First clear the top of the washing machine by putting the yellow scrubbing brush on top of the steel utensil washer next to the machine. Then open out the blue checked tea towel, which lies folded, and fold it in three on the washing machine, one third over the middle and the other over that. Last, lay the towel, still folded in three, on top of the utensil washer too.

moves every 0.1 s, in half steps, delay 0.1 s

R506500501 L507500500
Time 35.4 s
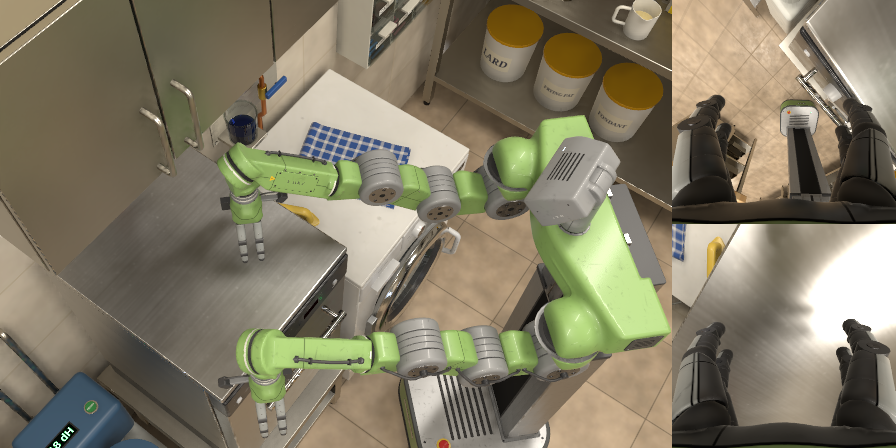C560 R464881468500600500515500401126t518426647i518574647m482574647r482426647e537844479 L479882371500600500485500599126t518574647i518426647m482426647r482574647e552843381

R505500518498498501500t500506500i500494500m500494500r500506500
R502502545497496502500t500512500i500489500m500489500r500511500
R499506574493494505500t500511500i500489500m500489500r500511500e494526543
R497508600492492506500t500509499i500489499m500489499r500510499
R498510612490492507500t500506500i500489500m500489500r500511500
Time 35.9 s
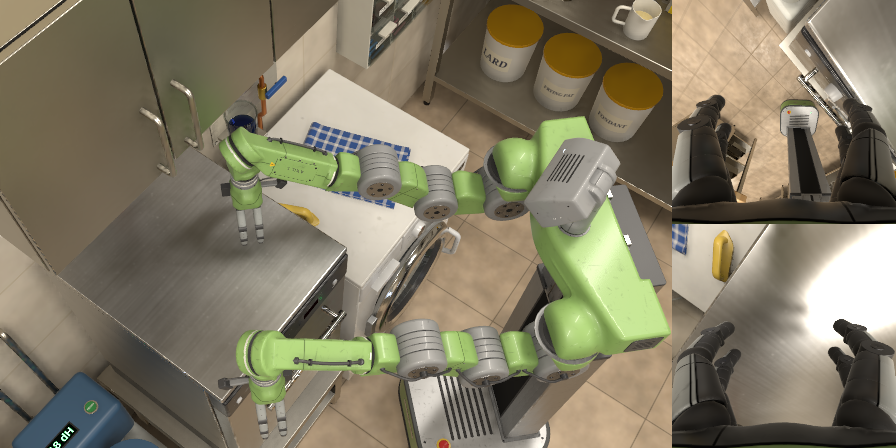C560 R462883483497600496519496402105t518439647i518561647m482561647r482439647e537848488 L479882370500600500485500599126t518574647i518426647m482426647r482574647e552843381

R501510612490492507500t500505500i500489500m500489500r500511500
R506518609492492506500t500505500i500488500m500488500r500512500 L507500503
R509524606491492504500t500507500i500489500m500489500r500511500
R513534601489494505500t500508500i500489500m500489500r500511500
R517546596489496505500t500508500i500488500m500488500r500512500
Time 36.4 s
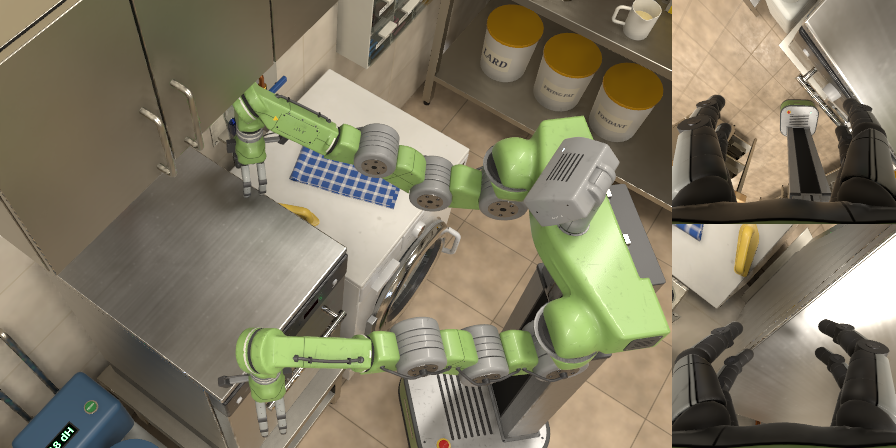C560 R462888512493599485527488404078t518449647i518544647m482544647r482456647e538855507 L479881371500600500485500599126t518574647i518426647m482426647r482574647e552843381

R518558588488498504500t500509500i500488500m500488500r500512500
R521568581485500503500t500509500i500495500m500495500r500505500
R522578573485502503500t500509500i500495500m500495500r500505500
R523584564486504500500t500511500r500504500
R525590553484508499500t500503500i500493499m500493499r500507499
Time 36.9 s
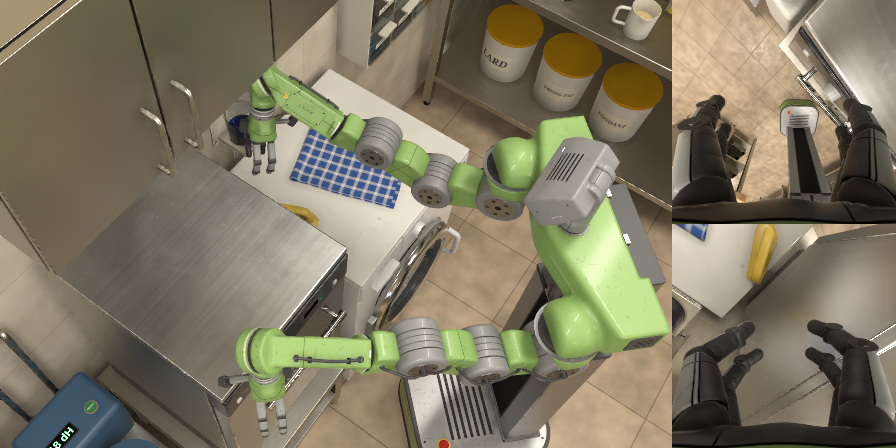C560 R466906532490596474527477407056t518462647i518533647m482533647r482466647e540868519 L479881371500600500485500599126t518574647i518426647m482426647r482574647e552843381

R530592542484514499500t500510498i500481496m500481496r500519496
R536596533485518496500t500503500i500499500m500499500r500500499e524574527
R538598527485520493500t500509498i500493498m500493498r500507498
R545596519487524492500t500499501i500509502m500509502r500491502
R551594513486528490500
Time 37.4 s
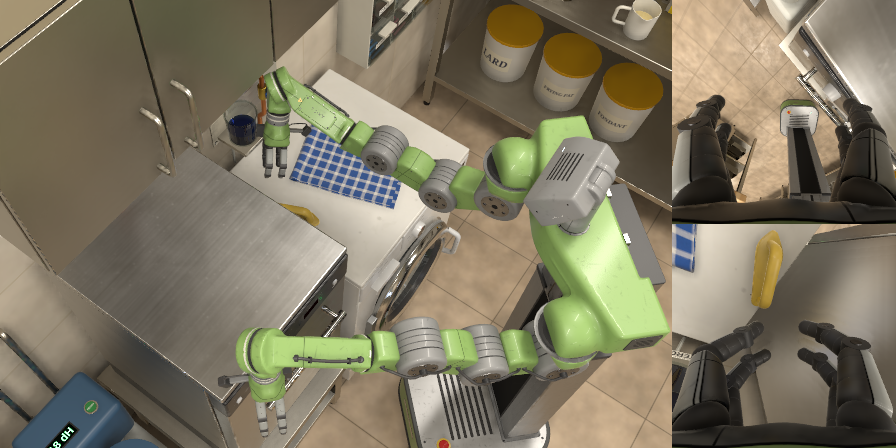C560 R475935543489591461509461408035t518472646i518524645m482524645r482476645e548893529 L479881371500600500485500599126t518574647i518426647m482426647r482574647e552843381

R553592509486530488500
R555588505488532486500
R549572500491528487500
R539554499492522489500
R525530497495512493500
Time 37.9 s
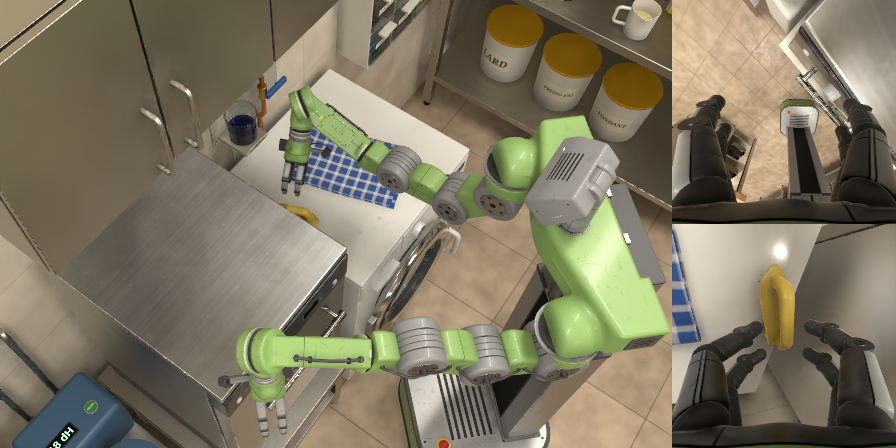C560 R488956545488588454480452414045t518469647i518530647m482530647r482470647e558913529 L479881371500600500485500599126t518574647i518426647m482426647r482574647e552843381

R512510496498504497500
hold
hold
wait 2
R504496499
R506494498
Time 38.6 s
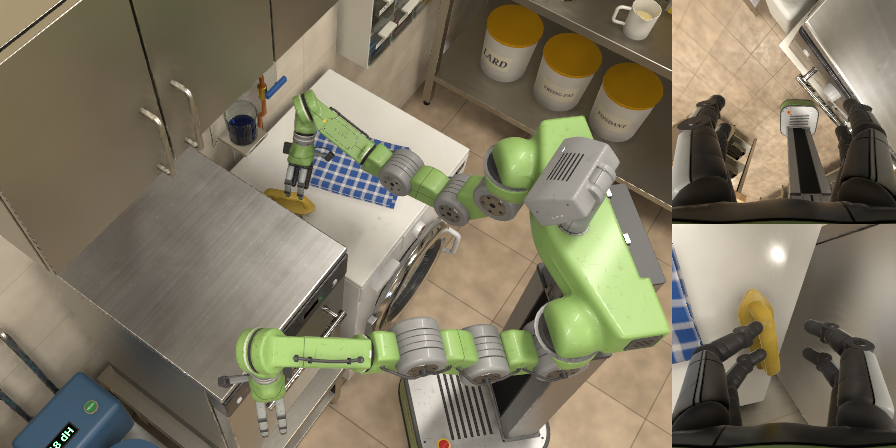C560 R489958545488588453478452415045t518469647i518530647m482530647r482470647e559914529 L479881371500600500485500599126t518574647i518426647m482426647r482574647e552843381

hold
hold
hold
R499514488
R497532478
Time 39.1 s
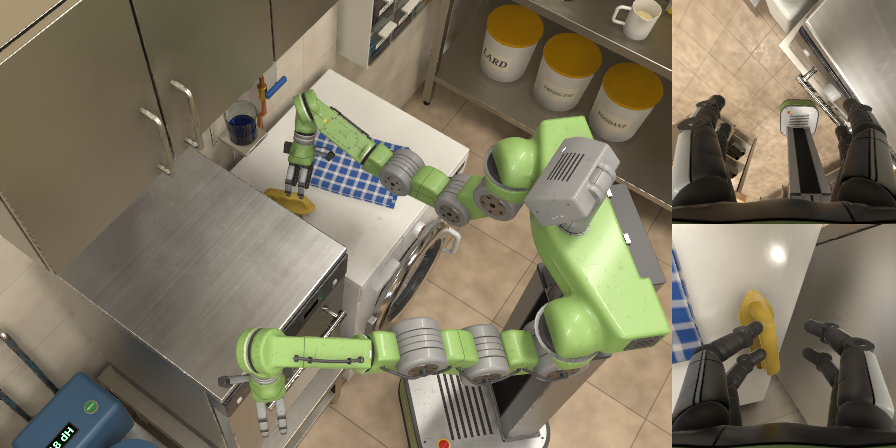C560 R489959544488588453478452415045t518469647i518530647m482530647r482470647e559915529 L479881371500600500485500599126t518574647i518426647m482426647r482574647e552843381

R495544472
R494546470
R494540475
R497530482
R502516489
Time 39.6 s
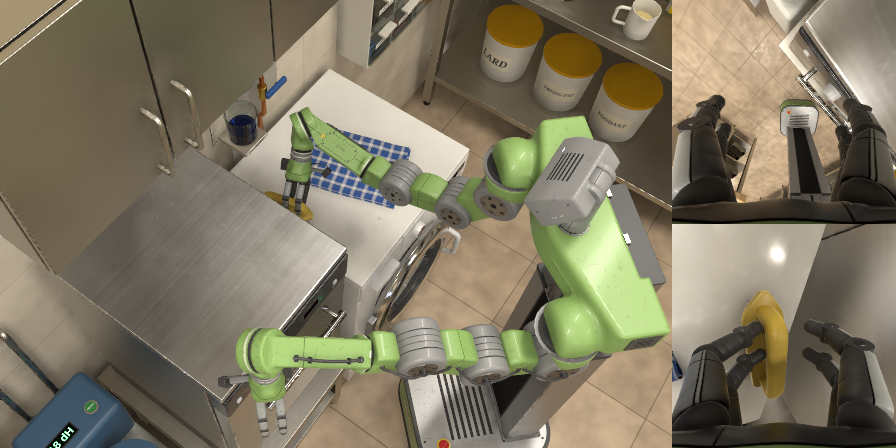C560 R487970538488588453478452415045t518469647i518530647m482530647r482469647e560921525 L479881371500600500485500599126t518574647i518426647m482426647r482574647e552843381

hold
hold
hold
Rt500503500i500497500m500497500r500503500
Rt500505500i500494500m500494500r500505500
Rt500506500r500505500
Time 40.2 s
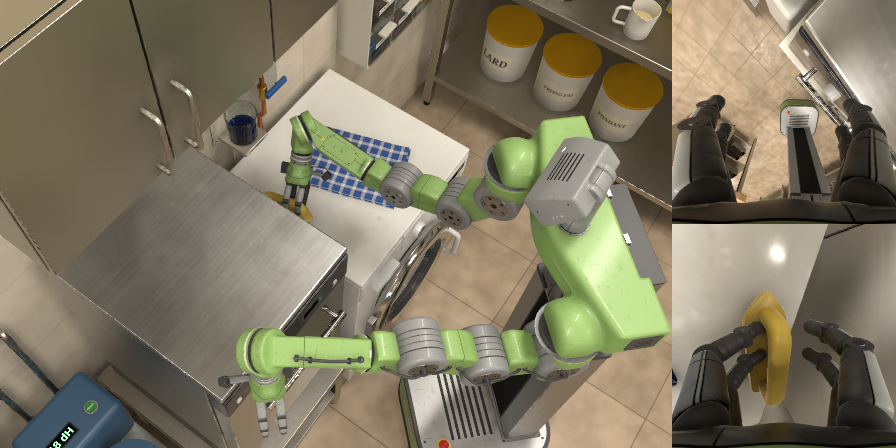C560 R487971537488588453478452415043t518470647i518529647m482529647r482471647e560922525 L479881371500600500485500599126t518574647i518426647m482426647r482574647e552843381

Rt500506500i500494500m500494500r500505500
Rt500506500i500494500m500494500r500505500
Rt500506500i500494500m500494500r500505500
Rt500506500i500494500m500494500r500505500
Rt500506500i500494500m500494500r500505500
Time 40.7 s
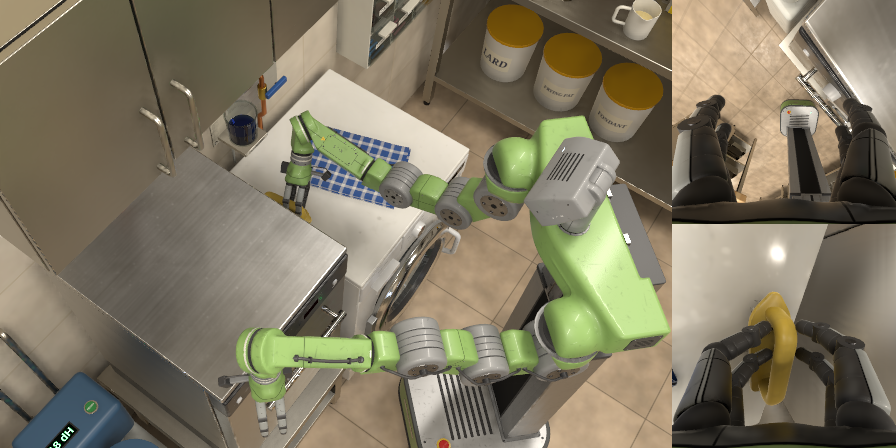C560 R487971537488588453478452415024t518480647i518520647m482519647r482479647e560922525 L479881371500600500485500599126t518574647i518426647m482426647r482574647e552843381

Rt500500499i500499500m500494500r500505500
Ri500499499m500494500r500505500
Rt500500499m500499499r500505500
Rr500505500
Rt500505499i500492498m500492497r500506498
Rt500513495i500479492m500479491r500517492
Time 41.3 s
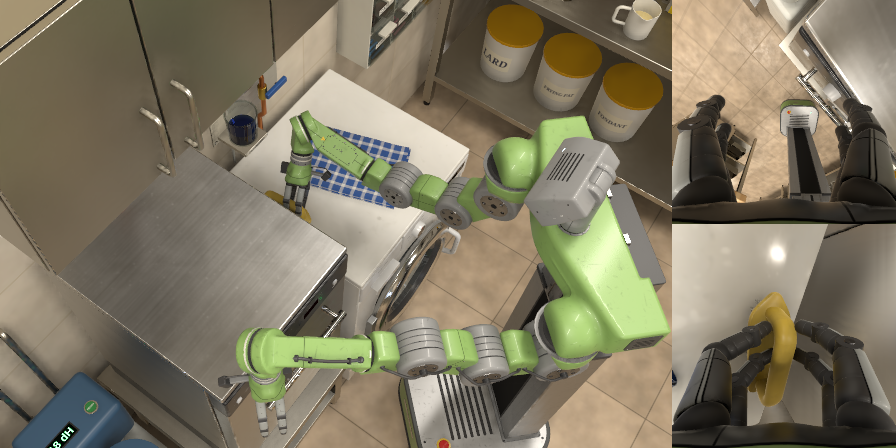C560 R487971537488588453478452415024t518480647i518520647m482516647r482485647e560922525 L479881371500600500485500599126t518574647i518426647m482426647r482574647e552843381

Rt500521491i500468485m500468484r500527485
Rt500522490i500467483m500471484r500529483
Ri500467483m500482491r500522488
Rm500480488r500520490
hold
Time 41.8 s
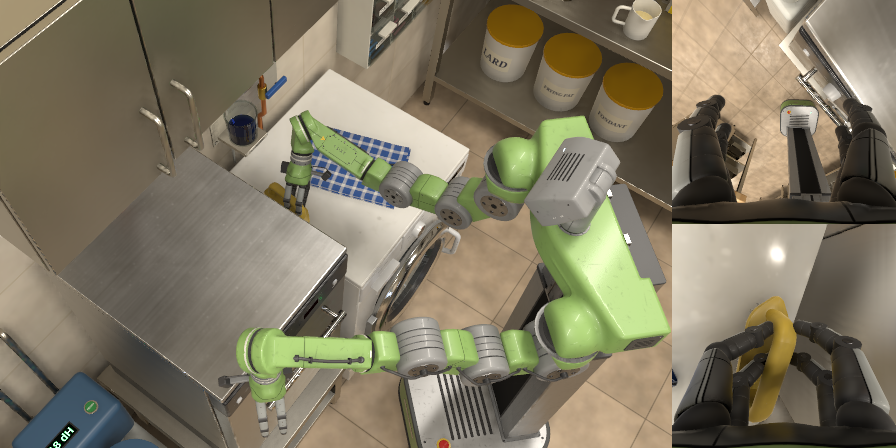C560 R487971537488588453478452415018t518483645i518517646m482503643r482492643e560922525 L479881371500600500485500599126t518574647i518426647m482426647r482574647e552843381

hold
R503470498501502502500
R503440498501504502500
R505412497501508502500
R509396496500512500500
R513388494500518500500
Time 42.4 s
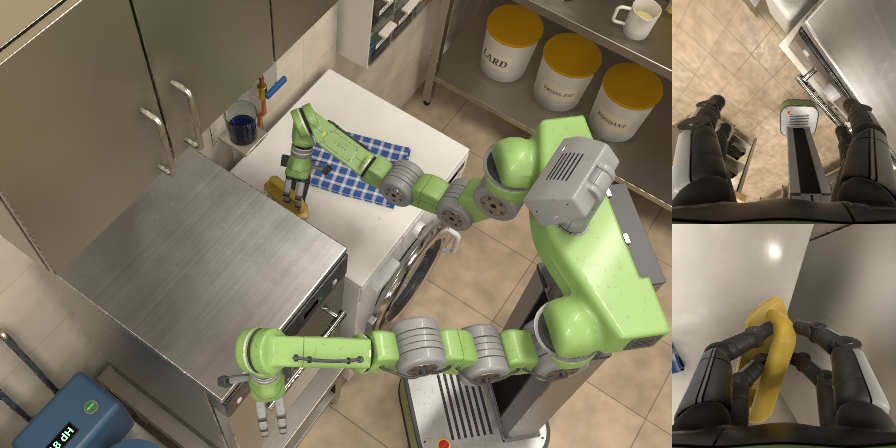C560 R487957537486588454474452416018t518483645i518517646m482503643r482492644e561917525 L478881371500600500485500599126t518574647i518426647m482426647r482574647e552843381

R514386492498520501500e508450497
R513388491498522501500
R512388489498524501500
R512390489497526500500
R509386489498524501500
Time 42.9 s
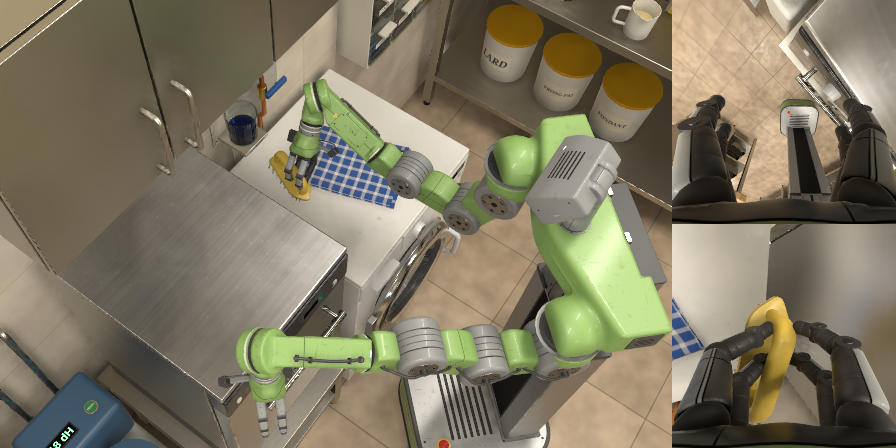C560 R490928535475587458458451424018t518483645i518517646m482503643r482492644e565902523 L479882371500600500485500599126t518574647i518426647m482426647r482574647e552843381

R507388485498524501500r500519491
R502390482498524501500
R497390475498524501500
R492394469500522503500
R487400460500522503500
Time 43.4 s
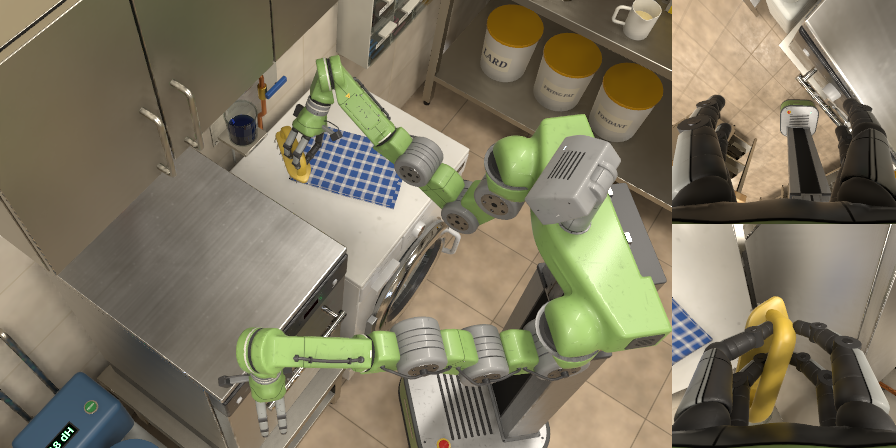C560 R489898531465586463442449436018t518483645i518517646m482502642r482492644e566884519 L479881371500600500485500599126t518574647i518426647m482426647r482574647e552843381

R480404451500522503500
R470414440501520502500
R459426431501518502500
R448444424502514499500e451468466
R441460420500512497500
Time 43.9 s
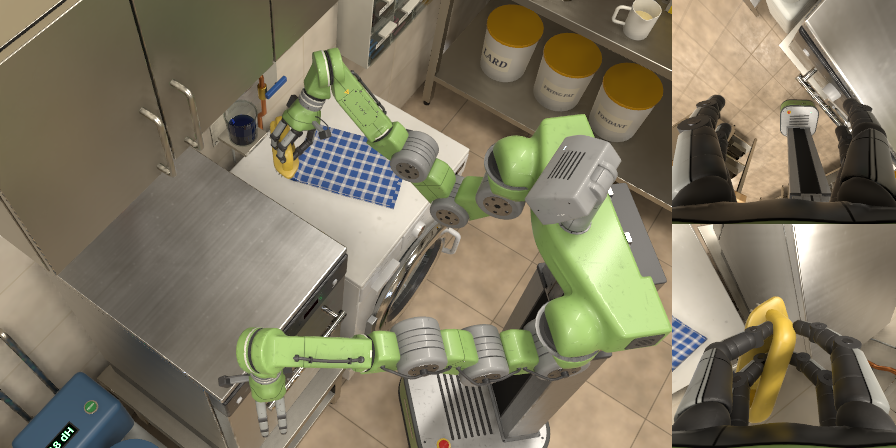C560 R481877518459586470432449447018t518483645i518517646m482502642r482492644e561874514 L479881371500600500485500599126t518574647i518426647m482426647r482574647e552843381

R435474419500510497500
R432484418502508499500
R431490419500506500500
R431494419500504500500
R429500420501504502500t500521490i500467482r500518492
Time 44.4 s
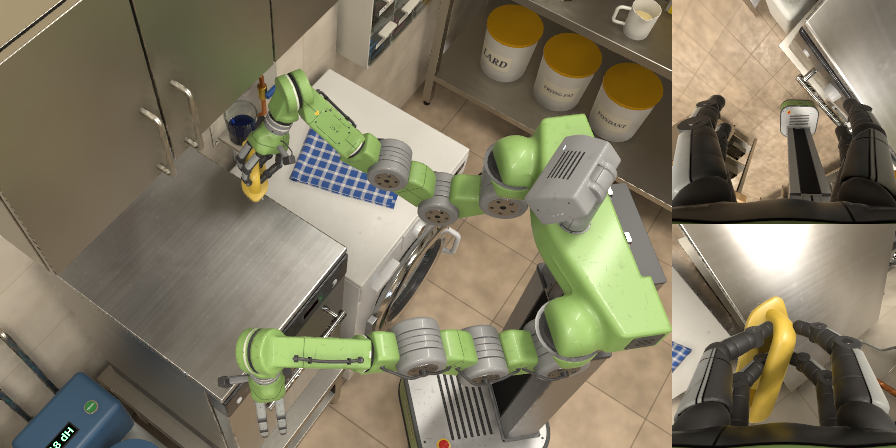C560 R461871494460588474426452454018t518483645i518517646m482502642r482492644e541867500 L478882371500600500485500599126t518574647i518426647m482426647r482574647e552843382

R430504425
R437514432500502503500
R448524444500502503500
R470532468e491502480
R493532490e501516492
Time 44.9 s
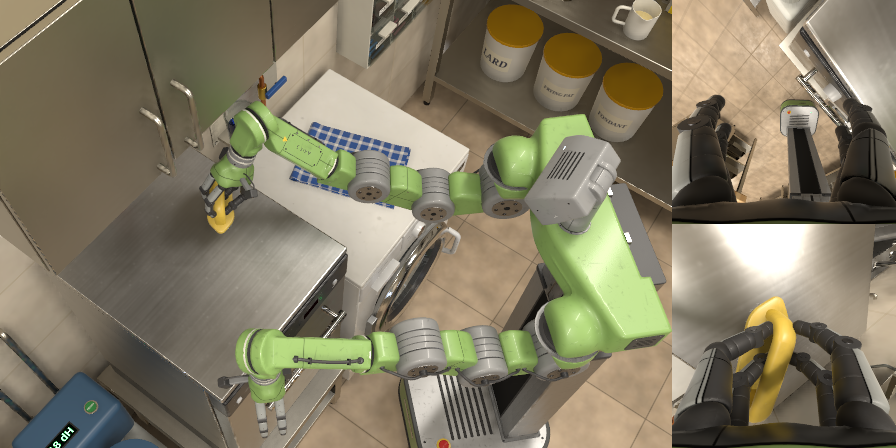C560 R443874476460588475424453455018t518483645i518517646m482502642r482491644e533863491 L478882371500600500485500599126t518574647i518426647m482426647r482574647e552843382

R504522502
hold
hold
R504500499
hold
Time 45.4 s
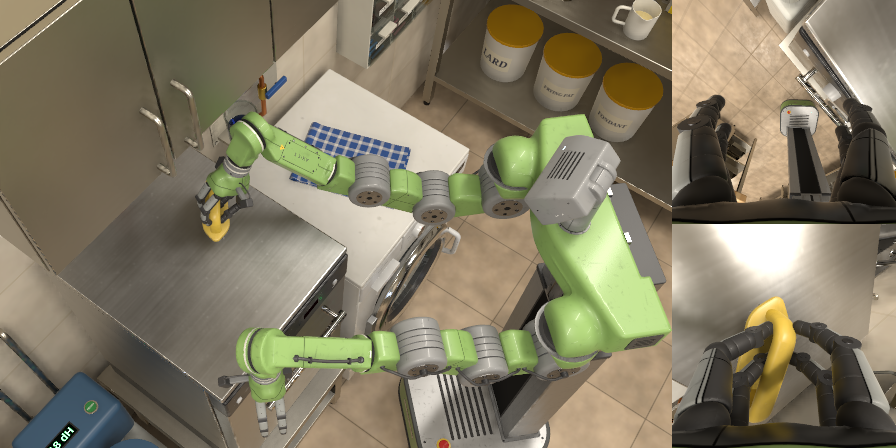C560 R443878476459588475425452455018t518483645i518517646m482502642r482491644e534866491 L479881371500600500485500599126t518574647i518426647m482426647r482574647e552843382

hold
R504500499
R506502501
hold
hold
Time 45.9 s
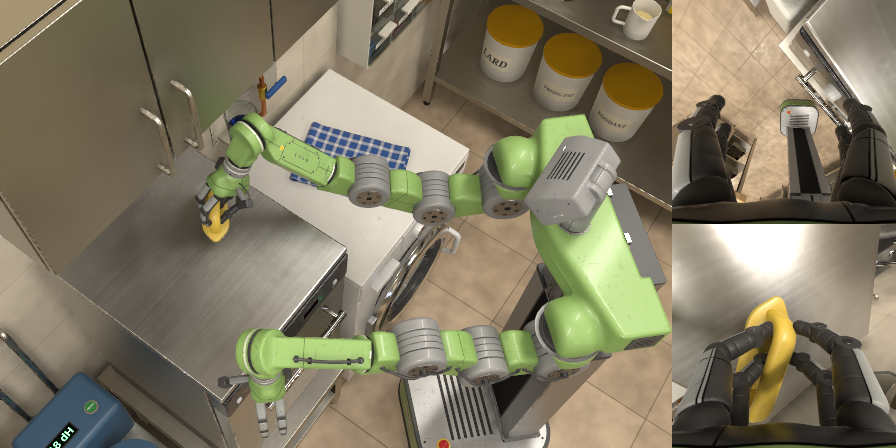C560 R443878476458588475425452455018t518483645i518517646m482502642r482491644e534866491 L479881371500600500485500599126t518574647i518426647m482426647r482574647e552843381

R504500499
hold
Rt500511496i500482493m500490495r500509497
Rt500501500i500499500m500499500r500501500
Rt500499500i500501500m500501500r500499500
Rt500498500i500501500m500501500r500499500
R503500498i500501499m500502499r500499499
Rt500497500i500501500r500498500
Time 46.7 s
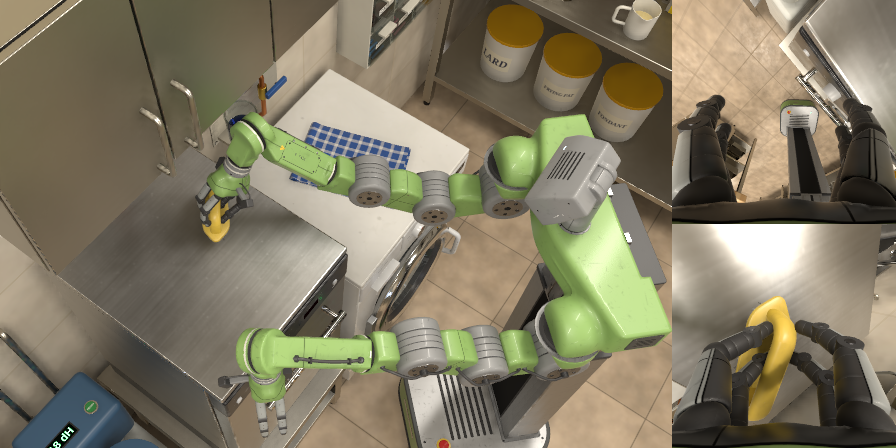C560 R443879476459588475425452455023t518481646i518520646m482504643r482489645e534866491 L479881371500600500485500599126t518574647i518426647m482426647r482574647e552843382

Rt500490500i500508500m500517501r500486500
Rt500484501i500514501m500530503r500477501
Rt500482501i500517501m500531503r500470500
Ri500512500m500520502r500475499
Rt500495500r500492500
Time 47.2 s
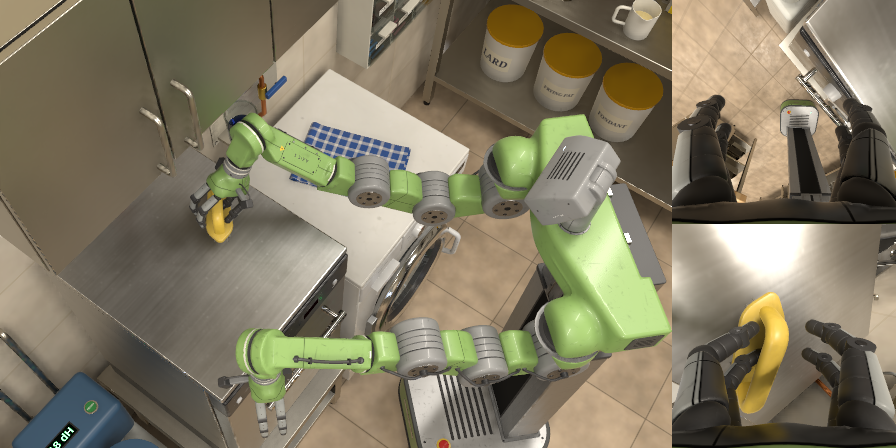C560 R443878476459588475425452455059t518461647i518536647m482535646r482459646e534866491 L479881371500600500485500599126t518574647i518426647m482426647r482574647e552843381

Rt500501500r500502501
Rr500506501
hold
L507500500
hold
hold
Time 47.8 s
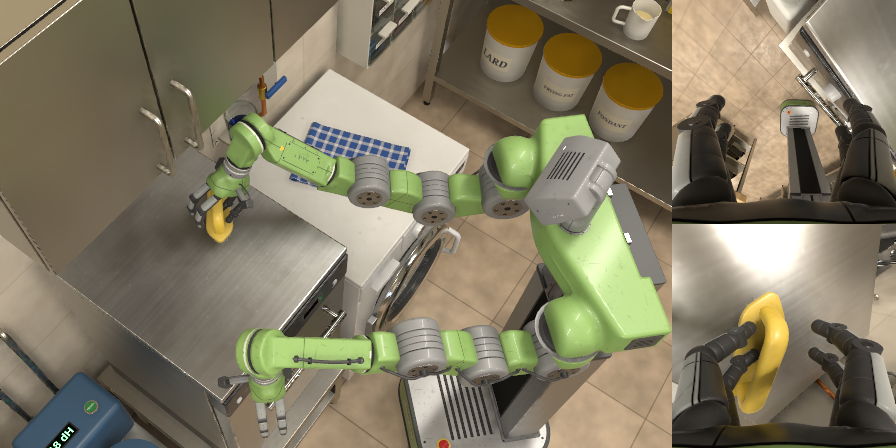C560 R443879476459588475425452455060t518462647i518538647m482538646r482462647e534866491 L479882371500600500485500599126t518574647i518426647m482426647r482574647e552843381

hold
R521482509 L505494521501492504500t500497500i500503500m500503500r500497500
R537464521 L504488544500482510500t500492500i500509500m500509500r500491500
R548450533502500503500 L507484566500474514500t500488500i500512500m500512500r500488500
R551446545505500504500 L511480581502470516500t500489500i500511500m500511500r500489500
R542454559509500509500 L515480590504468517500t500492500i500511500m500511500r500489500
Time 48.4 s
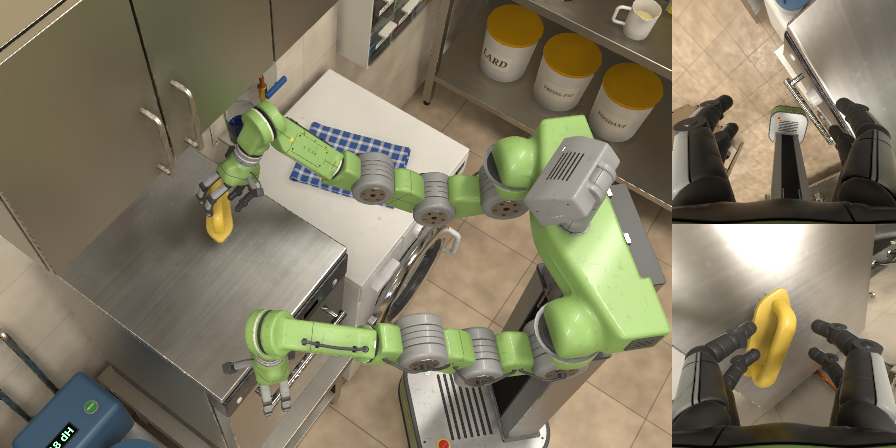C560 R450871481457587476426451455060t518462647i518538647m482538646r482462647e536865493 L478879381492600500471498596111t518564647i518437647m482437647r482563647e554846386

R530468567514500512500 L517482593507468517500t500494500i500511500m500511500r500489500
R525480570518498514500 L517484593509468516500t500495500i500511500m500511500r500489500
R524486569518498514500 L519486592509470516500t500495500i500511500m500511500r500489500
R527498569517498510500 L523488594512470516500t500493500i500511500m500511500r500489500
R531512571516498506500 L528490595513468515500t500492500i500511500m500511500r500489500
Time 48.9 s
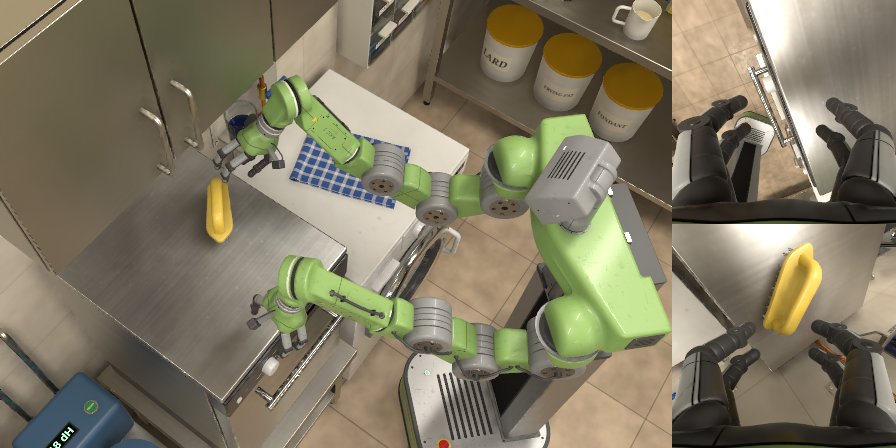C560 R457864500447584487432449447060t518462647i518538647m482538646r482462647e542867500 L482875407476597501445485582085t518554647i518453647m482453647r482547647e560857398

R532526573517496503500 L535492595515468514500t500491500i500512500m500512500r500488500
R534536572517496503500 L538494595516470513500t500491500i500512500m500512500r500488500
R534546569517496500500 L540496594518470512500t500491500i500512500m500512500r500488500
R535550566516496498500e511522512 L540498592519470509500t500491500i500512500m500512500r500488500e526526543
R536558561514496495500 L544502589522470507500t500488500i500506500m500506500r500494500
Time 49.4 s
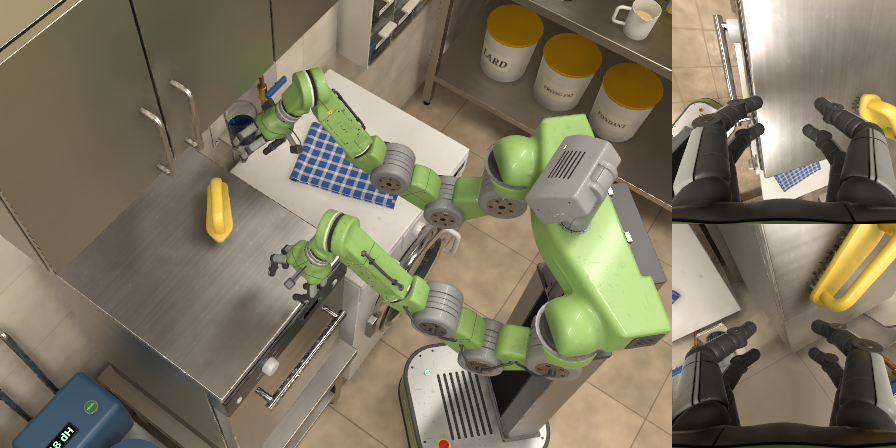C560 R466875522445584499436457436060t518462647i518538647m482538646r482462647e551879508 L491873437461592507426464557051t518538647i518472647m482472647r482528647e568868414

R538564557512496496500e514524510 L545504588522470507500t500488500i500505500m500505500r500495500e531520540
R539566551512494496500e517516507 L548504589522472504500t500491500i500501500m500501500r500499500e535516536
R541572547511494495500 L551506589524472503500t500495498i500512497m500512497r500488497
R544576545509494496500e518530504 L550510585526472502500t500497500i500501500m500501500r500499500e531522534
R544578542508492494500 L549518583524472500500t500495499i500505499m500505499r500495499
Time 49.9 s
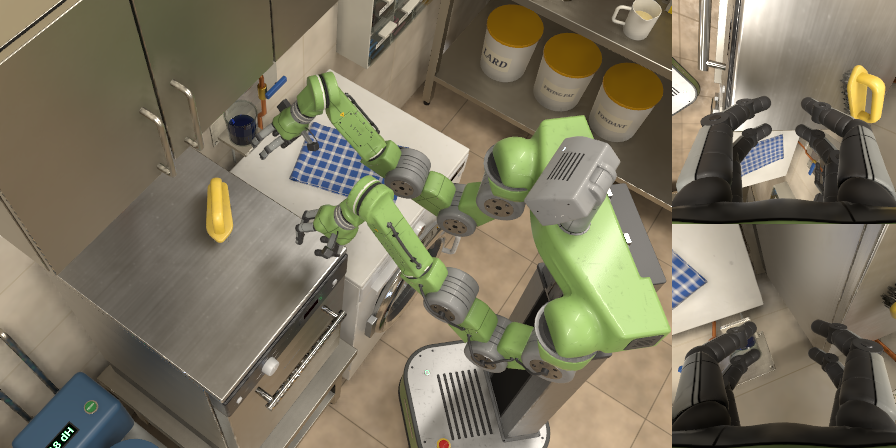C560 R476894537449586504438467429060t518462647i518538647m482538646r482462647e561891512 L503875462455588514416452526028t518525646i518481646m482481646r482519646e578874424

R547582538508492494500 L549528580526472499500t500489497i500511496m500511496r500489496
R551584537509494491500 L548538579525472497500t500499500i500497500m500497500r500503500
R554582535507492490500 L543550575524472495500
R558582533506492491500 L541562572524474495500i500491503m500491503
R561580530507492493500 L538572564523474494500r500504501
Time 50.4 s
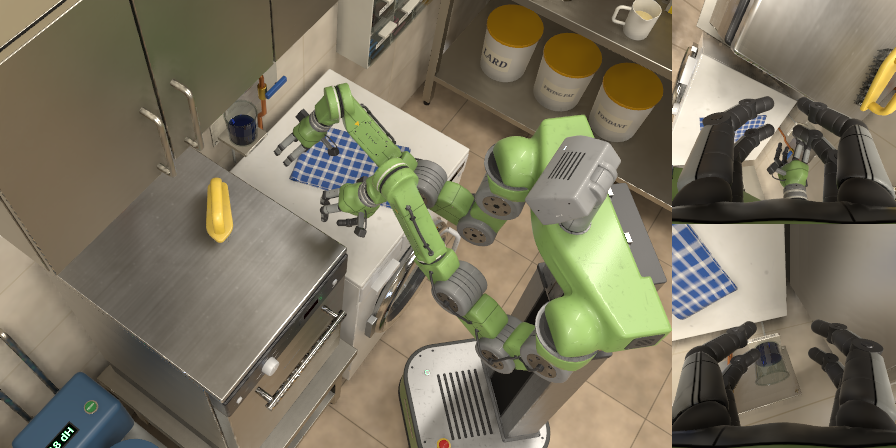C560 R489918548455589507442476422060t518462647i518538647m482538646r482462647e573906512 L515887484452585521412452492028t518523646i518478646m482478646r482522646e584889434

R564576528507492493500 L537578559523474494500
R567574526506492491500e525522497 L534582555523476494500e522572517
R569574522505492489500 L530586550523476494500
R572570518506492491500 L526590548523476494500
R575566516506492491500 L524594544523476494500
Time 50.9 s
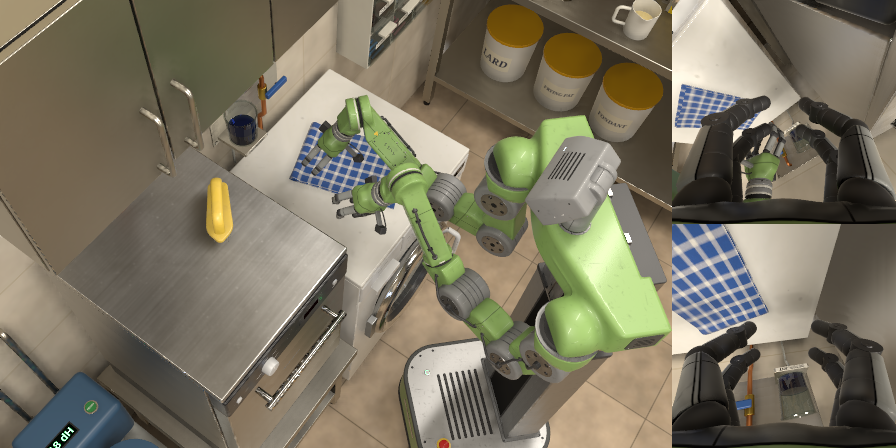C560 R508938555461592508447485417060t518462647i518538647m482538646r482462647e587917509 L523910499451583527415462463030t518523646i518477647m482477647r482523646e590910438

R576562515505492489500 L522596538524476495500
R579558511503492490500 L519600533524476495500
R580554509503492490500 L518600532525478494500
R582554508504492488500 L516600530527476496500
R582554505504492488500 L515602528527476496500
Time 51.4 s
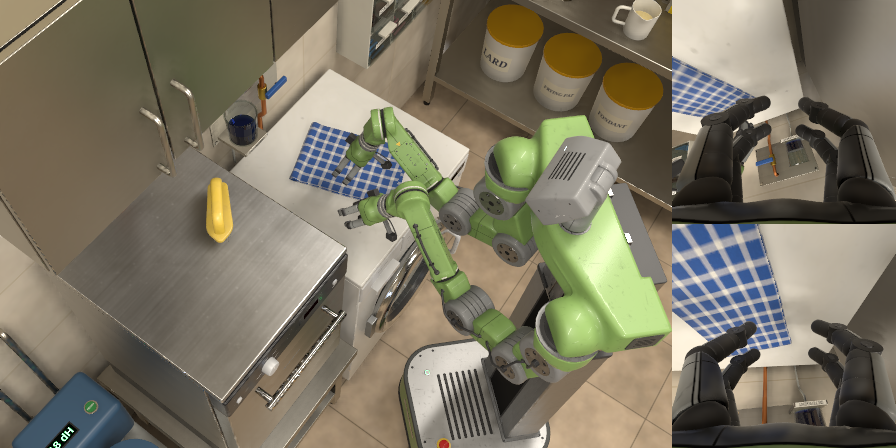C560 R529955559469595509452492412060t518462647i518538647m482538646r482462647e600924503 L527937510448578534425477438030t518523646i518477647m482477647r482523646e598929435

R584552504504494488500e532538480 L514602527527478496500e515530487
R587550505502494486500 L513602522527478496500
R584546504501494487500 L514598520527478496500
R570538502500496490500 L510582515522482497500
R550526501501498492500 L508558511518488497500
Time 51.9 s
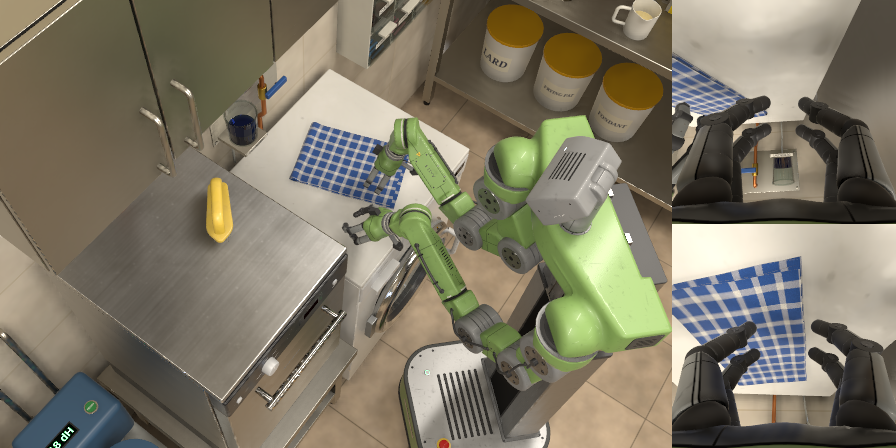C560 R551968560478597509457498410060t518462647i518538647m482538646r482462647e609930496 L530964516444573540439496421030t518523646i518477647m482477647r482523646e605940429

R527514500 L505532507510494500500
L503510500503498500500
hold
R502498499
hold
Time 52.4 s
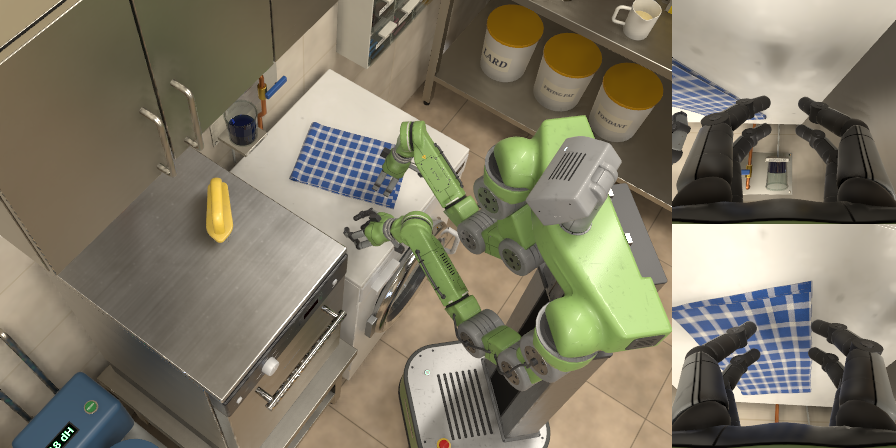C560 R554970561480598509457500410060t518462647i518538647m482538646r482462647e610931495 L531968518443571541441500419030t518523646i518477647m482477647r482523646e606942428

hold
L500496497
R500496497 L502496496
hold
R502498499
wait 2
R499504498t500506500i500494500m500494500r500506500
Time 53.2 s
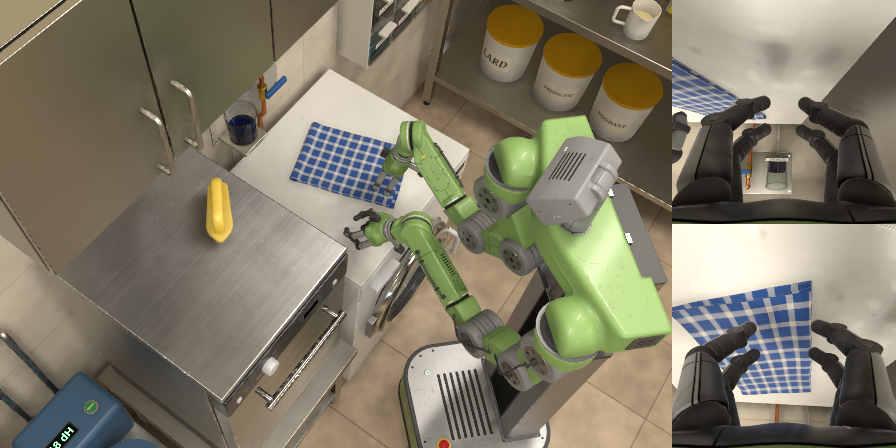C560 R554970561480598509457500410060t518462647i518538647m482538646r482462647e610931495 L531968517443571541441500419030t518523646i518477647m482477647r482523646e606942428

R496512498t500511500i500489500m500489500r500511500
R495518496501500502500t500512500i500488500m500488500r500512500
R493522497t500504500i500496500m500496500r500504500
R493526497502500503500t500507498i500490498m500490498r500510498
R490528497t500503500i500498500m500498500r500502500
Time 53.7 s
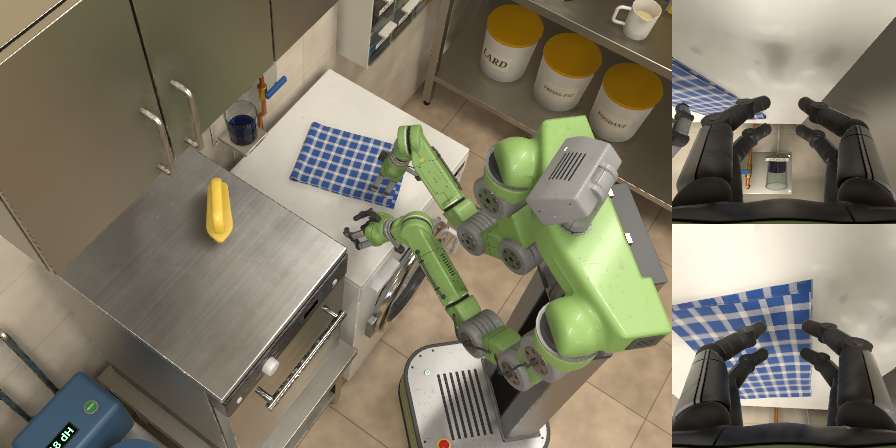C560 R552975560479597510457500410037t518474646i518527646m482527646r482473646e610933494 L531968517443571541441500419030t518523646i518477647m482477647r482523646e606942428

R492528496t500503499i500496499m500496499r500504499
R495524496501498502500t500511497i500485496m500485496r500515496
R499520498t500501500i500498500m500498500r500502500
R500516500t500508498i500488497m500488497r500512497
R502512499t500494502i500507502m500507502r500493502
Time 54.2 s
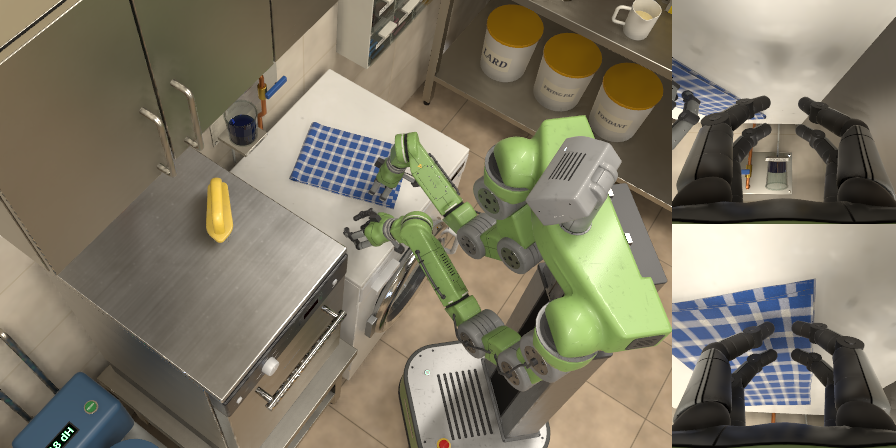C560 R550982560478597510458500409019t518482645i518517645m482517645r482483645e610936494 L531968517443571541441500419030t518523646i518477647m482477647r482523646e606942428

R503508498i500506502m500506502r500494502
R503504498t500494502
hold
Ri500503501
R500500497i500504501
Rt500502500i500500501m500498500r500502500
Rt500505500i500497501m500495500r500505500
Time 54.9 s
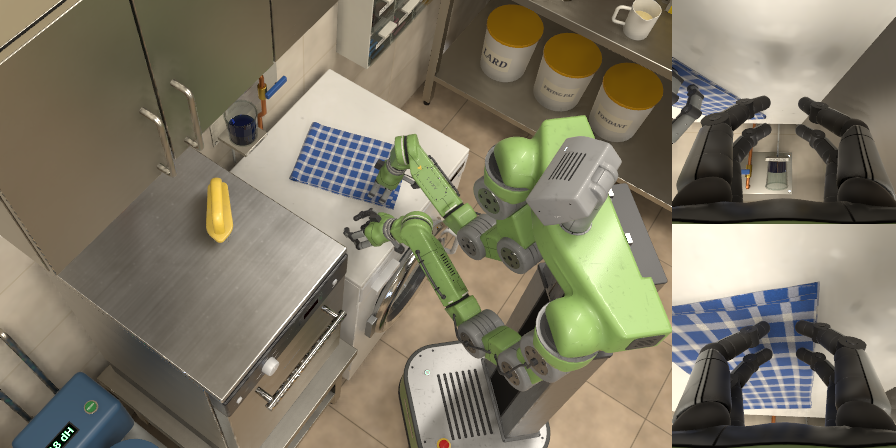C560 R550983560478597510458500409027t518478646i518520646m482522646r482478646e611936493 L531968517443571541441500419030t518523646i518477647m482477647r482523646e606942428

hold
Rt500505500i500496500m500495500r500505500
Rt500505500i500495500m500495500r500505500
Rt500505500i500495500m500495500r500505500 L502498499
Rt500505500m500495500r500505500
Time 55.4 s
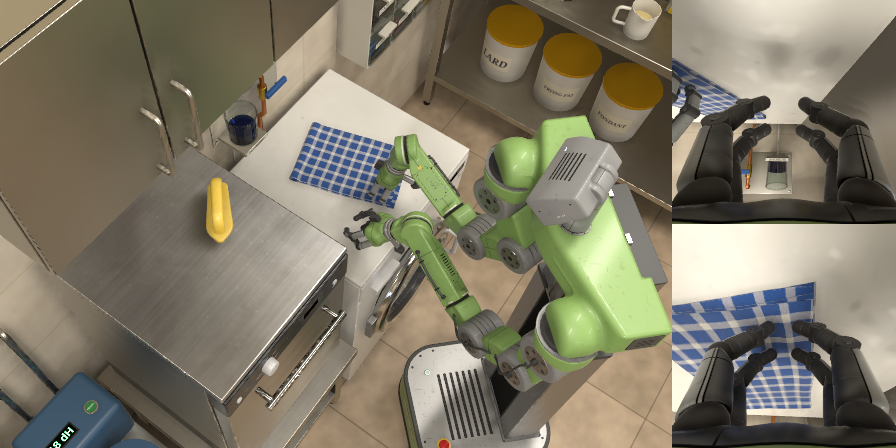C560 R550983560478597510458500409015t518485647i518516646m482515647r482485647e611936493 L531968517443571541441500419030t518523646i518477647m482477647r482523646e606942428

Rt500505500i500495500m500495500r500505500
Rt500506500i500495500m500495500r500505500
Rt500506500i500495500m500495500r500505500
Rt500506500i500495500m500495500r500505500
Rt500507499i500494499m500495500r500505500
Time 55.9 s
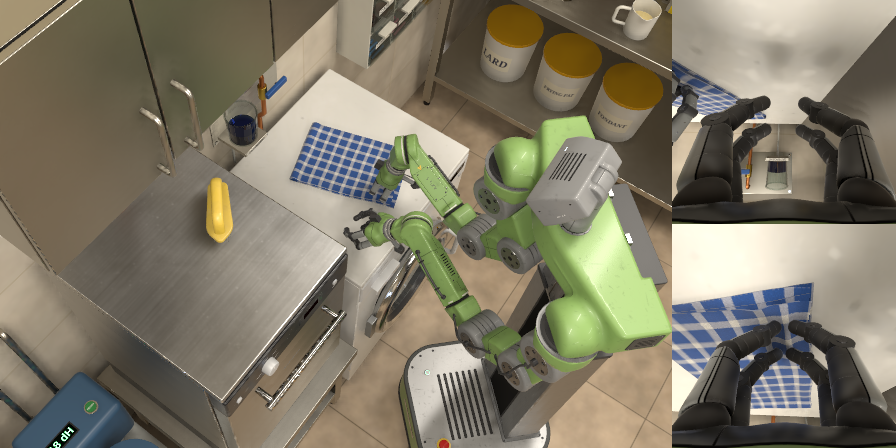C560 R550983560478597510458500409006t518491648i518513647m482508647r482492647e611936493 L531967517443571541441500419030t518523646i518477647m482477647r482523646e606942428

Rt500507499i500498499m500495500r500505500
Rt500503499m500494500r500506500
Rm500493499r500507499
Rt500511495i500485494m500486493r500514493
Rt500520490i500473487m500475484r500525484
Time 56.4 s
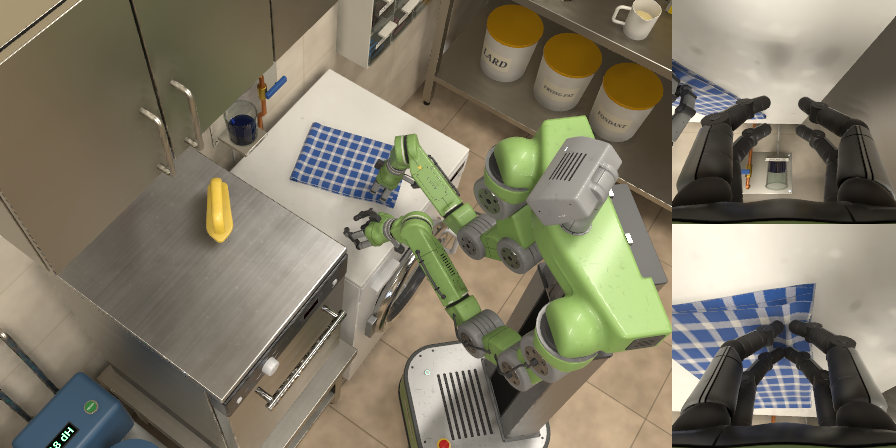C560 R550983560478597510458500409002t518494647i518513647m482506648r482494648e611936494 L531968517443571541441500419030t518523646i518477647m482477647r482523646e606942428

Rt500525485i500466480m500467476r500533476
Ri500467481m500468478r500533478
hold
Rr500532479
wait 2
R494482512504502495500
R486462529507502490500
R476444549506502488500 L503500500
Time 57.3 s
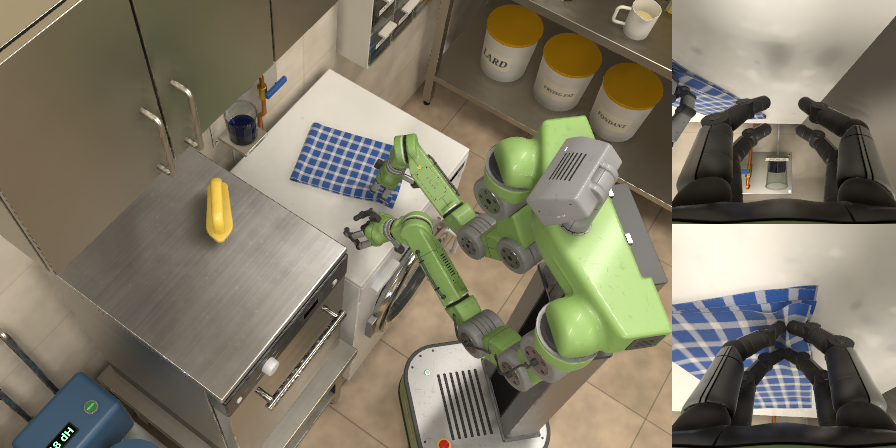C560 R550982561480597511458502409000t518496647i518511646m482505647r482495647e610936495 L531967517443571541441500419030t518523646i518477647m482477647r482523646e606942428

R470438565502502486500 L504502502501502502500
R468442576499500488500 L503504505501504502500
R467450582494500492500 L505506507501506502500
R468462586493500493500 L509506509503508500500
R468470589494500495500 L512510514503510500500
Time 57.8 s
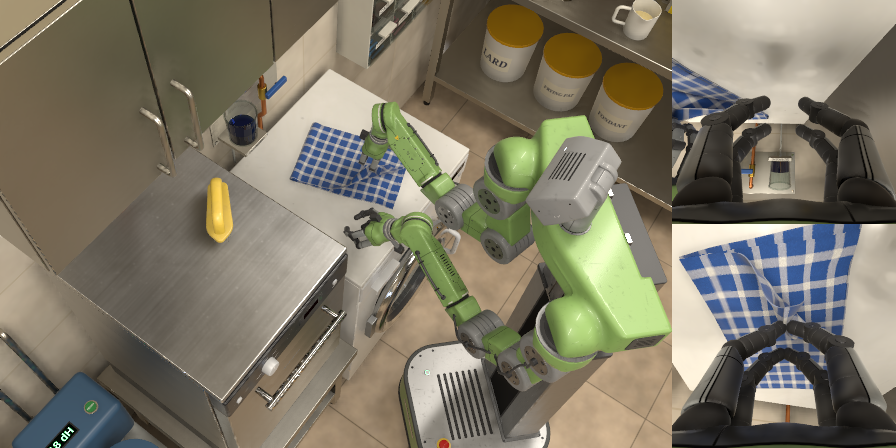C560 R541967582491599511457506410000t518496647i518511646m482505647r482495647e591923519 L531969519444570544438500421030t518523646i518477647m482477647r482523646e606942427

R467482592494500495500 L518514522502510503500
R467494595494500495500 L523514533502512503500
R468508594495500496500e449444590 L532518549502516503500e500496507
R470516585495500496500 L539520563503518505500
R476516563 L545518574504516502500
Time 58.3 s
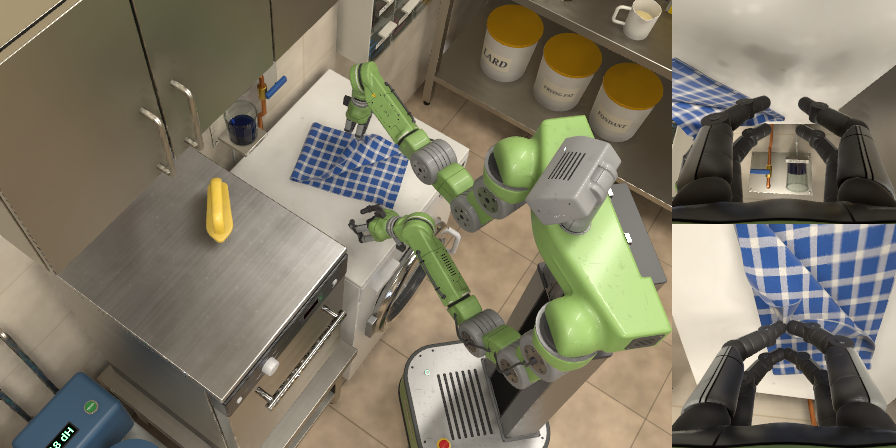C560 R532966607498600503458501409000t518496647i518511646m482505647r482495647e576908544 L537973529448568552429500429030t518523646i518477647m482477647r482523646e607942430

R484512540500500500500 L549512580504514502500
R492510520 L553506582502510503500
R496504508 L553504578501506502500
L542500563
R502498499 L530498545
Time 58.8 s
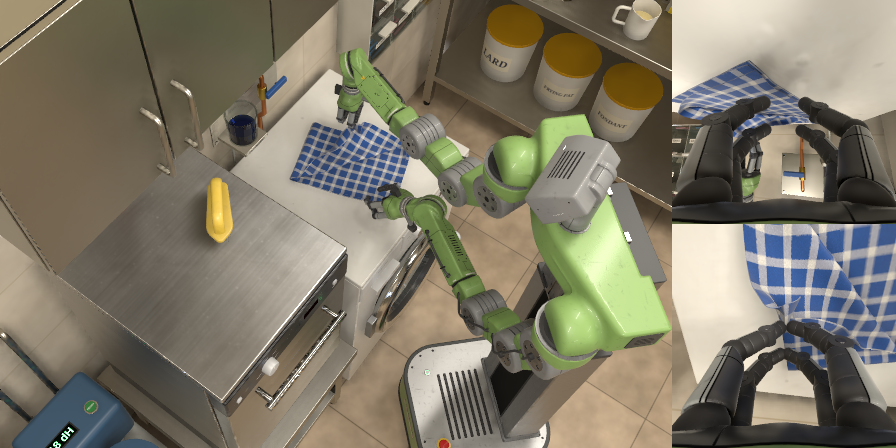C560 R528969615499600501458501409000t518496647i518511646m482505647r482495647e572904550 L550977551452566557423499436030t518523646i518477647m482477647r482523646e608935444

L516498523
hold
L503498498
hold
hold
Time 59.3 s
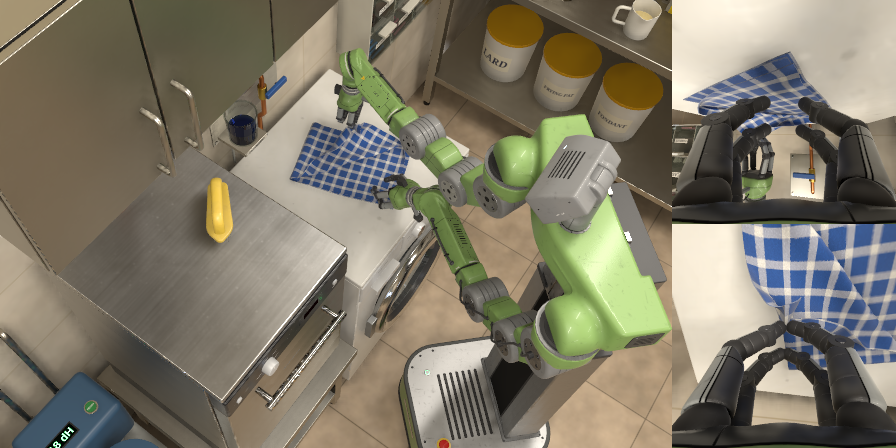C560 R528969615498600502458501409000t518496647i518511646m482505647r482495647e572904550 L553977556452566558423500436030t518523646i518477647m482477647r482523646e609933446

hold
hold
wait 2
L504508512
L504518527
L505524524
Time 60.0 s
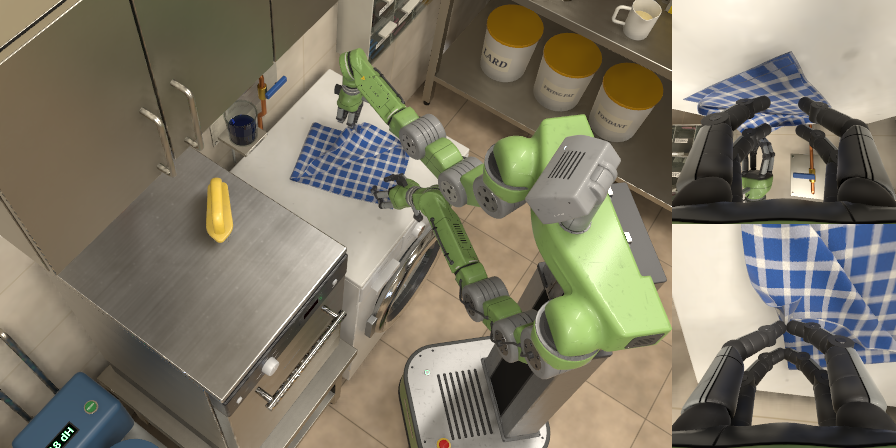C560 R528969615498600502458501409000t518496647i518511646m482505647r482495647e572904550 L553978558452566558423500436030t518523646i518477647m482477647r482523646e608931450

L504524509
L503514500
L502502496
hold
hold
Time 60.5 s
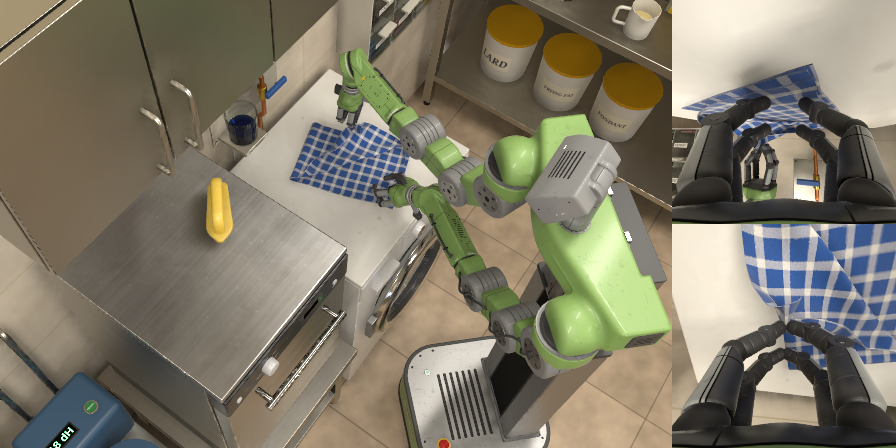C560 R528969615498600502458501409000t518496647i518511646m482505647r482495647e572904550 L553982561452566558423500436030t518523646i518477647m482477647r482523646e608929451

Lt500498501i500503500m500503500r500498501
Lt500496501i500505500m500506500r500496501
Lt500495500i500505500r500495500
Lt500494500i500506500m500506500r500494500
Lt500493500i500506500m500506500r500494500
